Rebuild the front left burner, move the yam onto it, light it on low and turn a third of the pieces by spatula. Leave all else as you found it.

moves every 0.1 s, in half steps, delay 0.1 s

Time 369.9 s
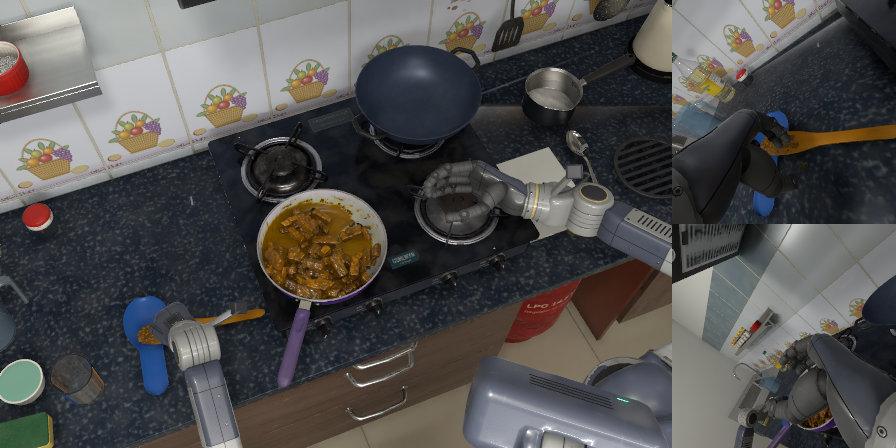C558 R540735408410503457457495590052t515513624i521580626m504580625r488580622l473583609e658726359 L421821387498600503564504423042t515482624i523425626m506425625r490460566l479461559e456805295

hold
hold
hold
Lt500501500i500498500m500501500
Lt500508502i499490502m499511495
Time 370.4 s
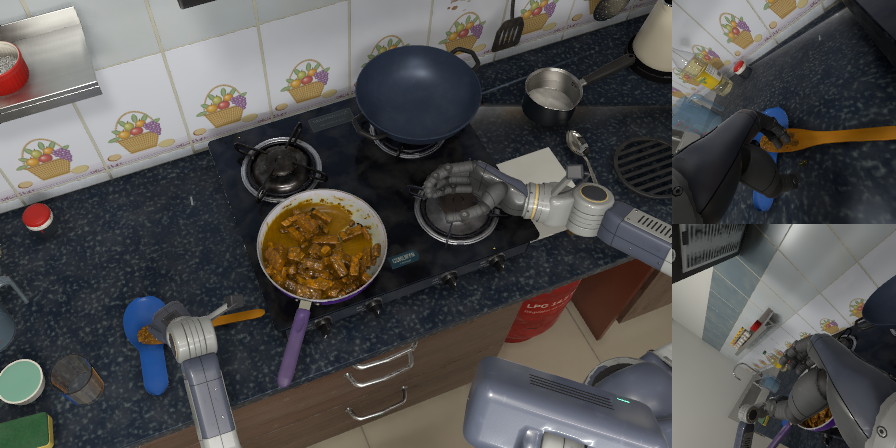C558 R540735408410503457457495590052t515513624i521580626m504580625r488580622l473583609e658726359 L421821387500600500566500425042t515482624i523425626m506425625r490460566l479461559e455803298

Lt500519501i495479501m499525477
Lt500525499i495475498m500529458
Lt500522497i494481496m501519460
Li496490497m501506477
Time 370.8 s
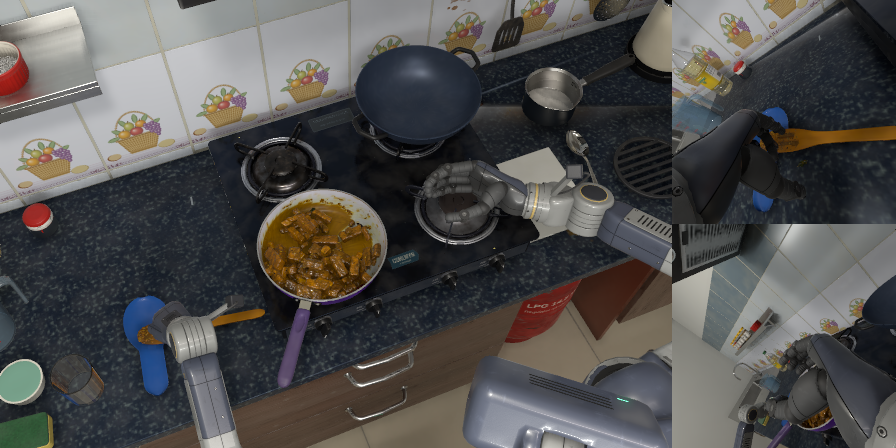C558 R540735408410503457457495590052t515513624i521580626m504580625r488580622l473583609e658726359 L421822387500600500566500425060t515503625i519401626m505454592r490460566l479461559e455803298

Lm501502492
Lm500500495
hold
Lt501496501i500504501
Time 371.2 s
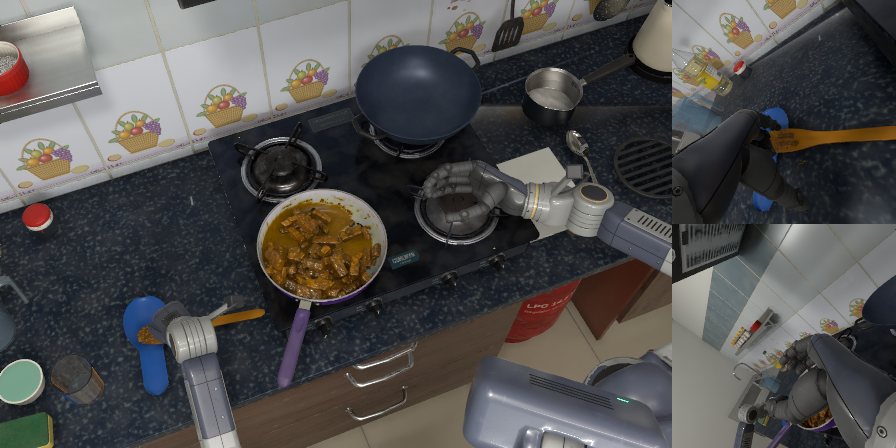C558 R540735408410503457457495590052t515513624i521580626m504580625r488580622l473583609e658726359 L421822387500600500566500425071t515512623i515394624m506457576r490460566l479461559e455803298

L500500498500530500500t500485501i499516501
L502500498500574500500t500484499i499517497e473484477
L499498496500598500500t500487496i500514493
L498498496500604500500t500490489i501513483
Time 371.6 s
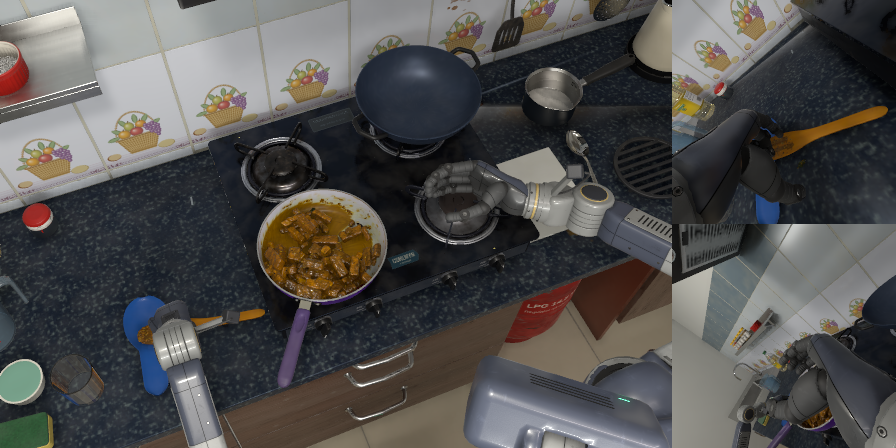C558 R540735408410503457457495590052t515513624i521580626m504580625r488580622l473583609e658726359 L422822387500600499536499407048t515497623i515412623m506457574r490460566l479461559e452802295

L498498498502604500500t501489484i501511486
L498498500502604500500t501489487i501510491
L500496500502606498500i501503498
L502496498502604498500i500503500
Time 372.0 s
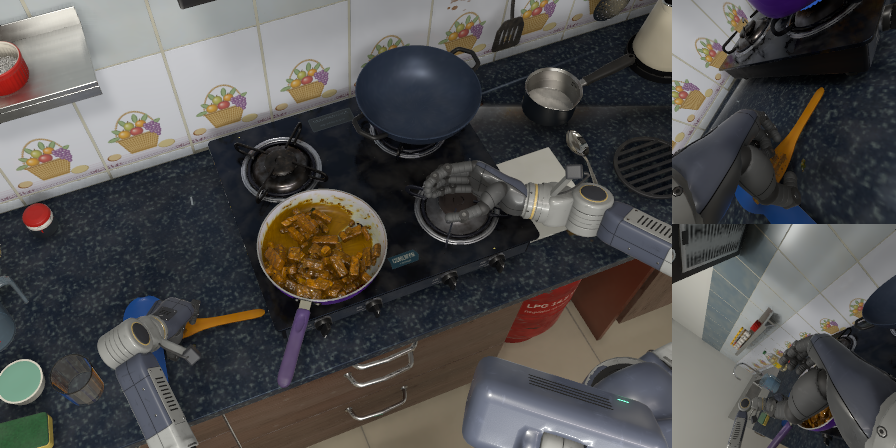C558 R540735408410503457457495590052t515513624i521580626m504580625r488580622l473583609e658726359 L421822387500600499459499409027t516483608i516426608m506457574r490460566l479461559e443792298

L502502498502572500500i500501500
L502512498502530500500t500497499i500503499m500500498r500500499l500500499
L500524498500506500500t500497500i500501500m500499500r500500501l500500501
L500532498t500498500i500502500m500500499r500499500l500499500
